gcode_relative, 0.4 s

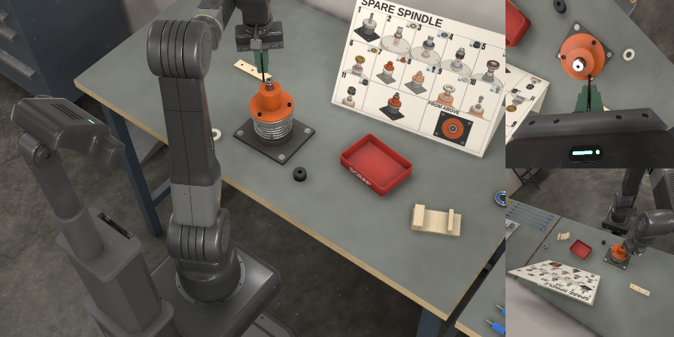R 491 171 202, -1 -1 -100, -66 75 0, 4. Base. Camera -405 -671 1349, 43 45 -78, 64 -77 -9

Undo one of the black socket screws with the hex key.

G91 G1 X1.0 Y-4.1 Z-0.3 A0.2 B-0.1 C-50.5 S0.2
